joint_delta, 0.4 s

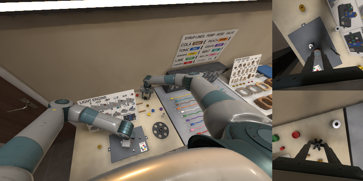R joints 64 35 -97 72 -106 63 -114, 644 -284 16, 0 0 -100, -40 -92 0, 59. L joints 62 9 -114 125 -129 85 13, 284 -15 82, 0 0 -100, 94 -35 0, 30. Torso joints 940. Base. Camera 131 -24 811, 62 -18 -76, -28 -96 0

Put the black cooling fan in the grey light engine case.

R509510502522502511508488 L501500501500502500499515 B500500500
